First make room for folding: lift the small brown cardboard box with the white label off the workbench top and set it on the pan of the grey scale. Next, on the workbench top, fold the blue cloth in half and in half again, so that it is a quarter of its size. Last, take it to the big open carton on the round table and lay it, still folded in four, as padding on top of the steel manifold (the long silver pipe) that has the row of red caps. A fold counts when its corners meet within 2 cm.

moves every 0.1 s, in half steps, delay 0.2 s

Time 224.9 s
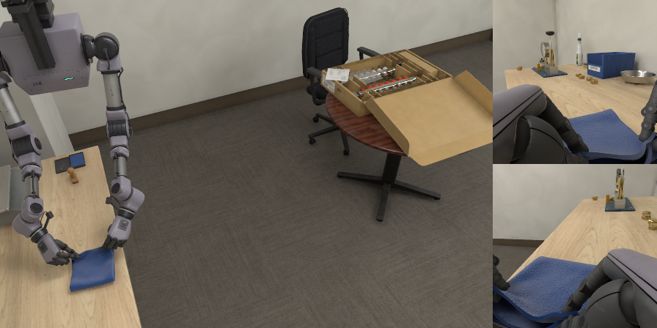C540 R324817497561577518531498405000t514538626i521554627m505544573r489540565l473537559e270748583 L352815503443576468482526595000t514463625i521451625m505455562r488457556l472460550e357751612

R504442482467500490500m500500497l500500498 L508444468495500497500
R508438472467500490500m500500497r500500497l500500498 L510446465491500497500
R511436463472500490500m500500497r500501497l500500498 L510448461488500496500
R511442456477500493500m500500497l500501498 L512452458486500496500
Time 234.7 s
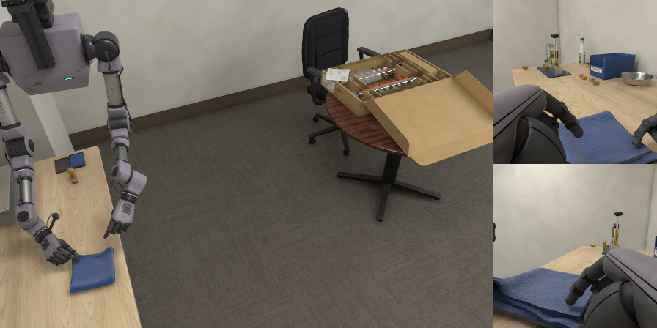C540 R322823499570571489529458414017t515524624i522569625m505544575r489540566l473538560e261751586 L356806513444577470481524595024t515481624i523426626m505457574r489460566l473463560e354754625

R506494485531500511500 L504542482
R504498488533500510500 L508526487500500500500
R505500490531500511500 L509516489
R500502494520502508500 L504508494
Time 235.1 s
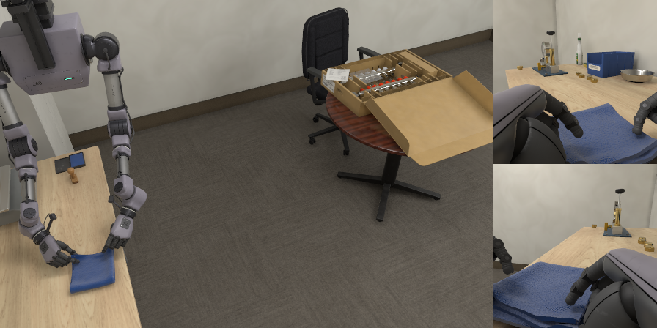C540 R323822497566575503531477408017t515524624i522569625m505544575r489540566l473538560e266749584 L354817506443576468482526595024t515481624i523426626m505457574r489460566l473463560e358752614

L499504498
hold
hold
hold
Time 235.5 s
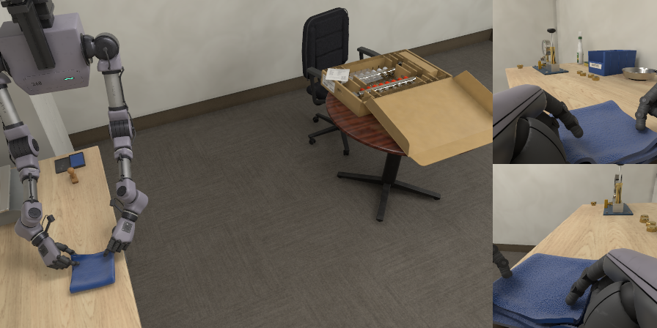C540 R323822496562577514531492405017t515524624i522569625m505544575r489540566l473538560e269747580 L355819504443576468482526595024t515481624i523426626m505457574r489460566l473463560e360751611

hold
R499500504 L499498498
R498500507 L499496496
R498500507 L499496496
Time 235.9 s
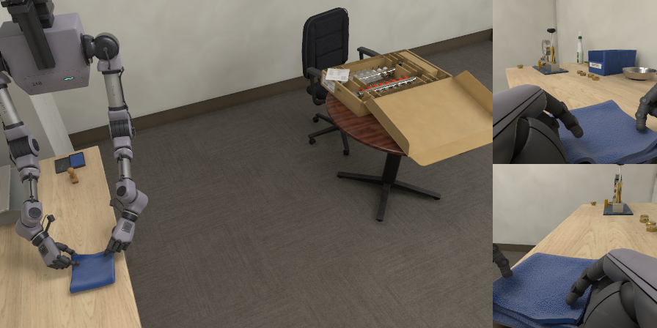C540 R323822496562577514531492405017t515524624i522569625m505544575r489540566l473538560e269747581 L355819504443576468482526595024t515481624i523426626m505457574r489460566l473463560e360751611

R497498505 L499498496
R499496504502498499500 L500498494
hold
L501500497
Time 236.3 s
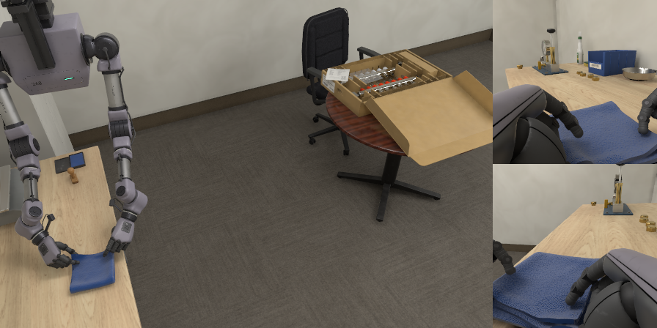C540 R323822497562577514531492405017t515524624i522569625m505544575r489540566l473538560e269748582 L355819504443576468482526595024t515481624i523426626m505457574r489460566l473463560e360751610

hold
hold
R500498500 L500500500
hold
R500500500
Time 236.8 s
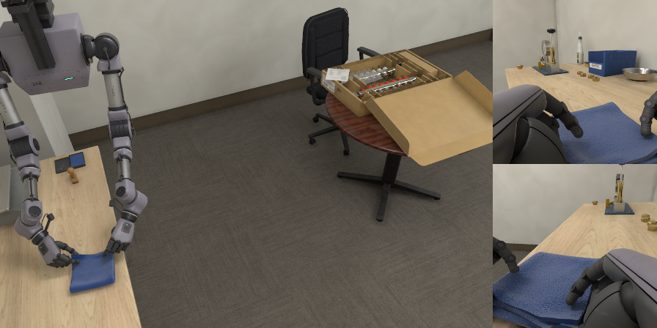C540 R323821498562577515532493405017t515524624i522569625m505544575r489540566l473538560e269748582 L355819503443576468482526595024t515481624i523426626m505457574r489460566l473463560e360750610

Rt500501500i500499500 Lt500498500i500502500
R501502497504502501500t500504500i500496500 Lt500495500i499506500
R501504496509502503500 L500502500t500495500
R502504493512500504500t500504500i500496500 Lt500495500i500506500
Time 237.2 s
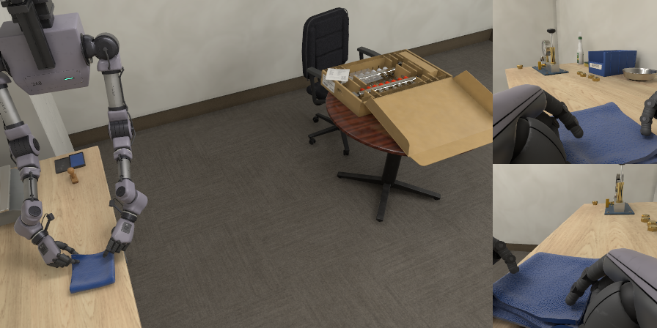C540 R323821498562577515531493405017t515524624i522568625m505544575r489540566l473538560e269748583 L355819503443576468482526595023t515480624i523427626m505457574r489460566l473463560e360750610

R502502493509500503500t500503500i500496500 L500502500t500496500i500506500
R503500495t500503500i500496500 Lt500496500i500506500
R503502497503500501500t500503500i500496500 L501504502t500495500i500506500
Rt500503500i500496500 Lt500495500i500506500
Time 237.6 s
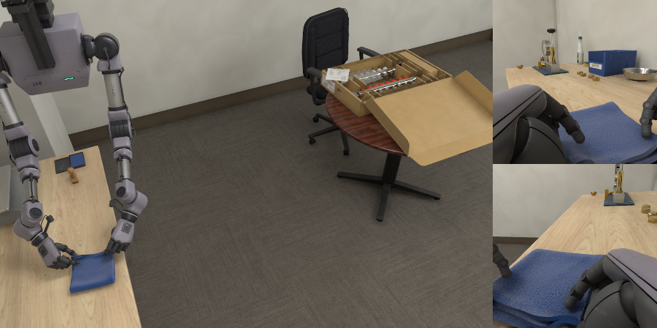C540 R323822496561577520531500405009t515529624i522563625m505544575r489540566l473538560e270747579 L355819503443576468482526595013t515474625i522435626m505457574r489460566l473463560e360750610

Rt500503500i500495500 Lt500495500i500506500
Rt500503500i500495500 Lt500495500i500506500
Rt500503500i500495500 Lt500495500i500506500
Rt500504500i500495500 Lt500495500i500507500
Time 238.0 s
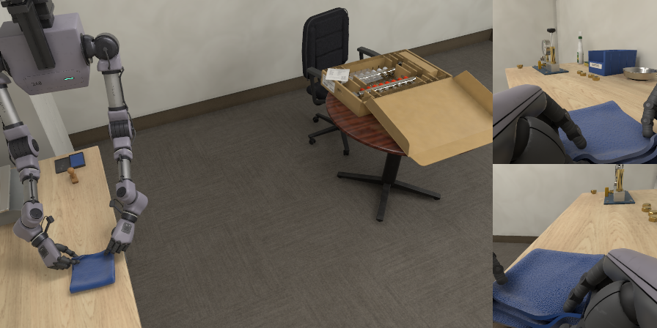C540 R323822496560577520531501405003t515532624i521558626m505544575r489540566l473538560e270746578 L355819503443576468482526595004t515468625i521442626m505457574r489460566l473463560e360750609

Ri499495500 Lt500495500i500507499
Rt499504500i499494499 Lt500495500i500507499
Rt499505500i499493498 Lt500493499
Rt500506500 Lt500492499i500506498
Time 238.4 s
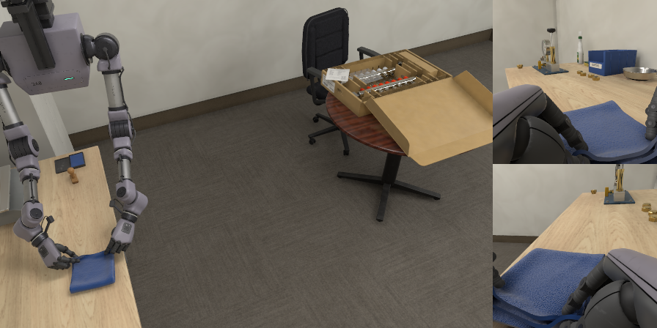C540 R323822496560577520531501405000t515534625i521553626m505544575r489540566l473538560e270746578 L355819503443576468482526595000t515464625i521448626m505457574r489460566l473463560e360750609

Rt500508499 Lt501493498i500504499
Rt501507498i499494498m500500499r500500499l500500499 Lt501489497i499510497m500500498r500500498l500500498
Rt501512496i499489496m500500497r500500497l500500498 Lt502485494i499515494m500500497r500500497
Rt502513496i499486495l500500498 Lt502484495m500500497l500500497
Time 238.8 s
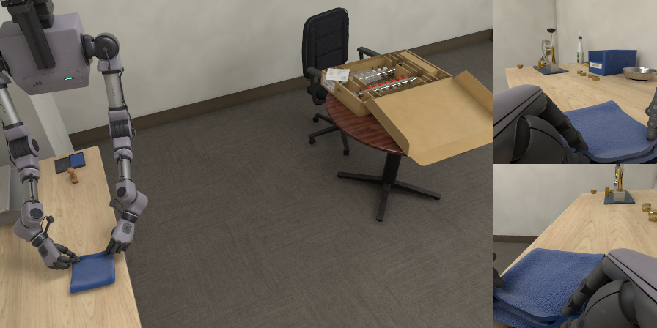C540 R323822496560577520531501405000t514536626i521552626m505544575r489540566l473538560e270746578 L355819503443576468482526595000t515463625i521448626m505457574r489460566l473463560e360750609

R499498503502500499500t501508497i499493497r500500499 Lm500500497r500500497
R497498505504500501500t501499499i501505500m500500501r500500501l500500501 Lm500500497r500500497l500500498
R497498505507500502500t501493499i502514500m500500502r500500502 Lm500500497l500500498
R501498502509500503500t501491499i502514499 Lm500500497r500500497l500500498
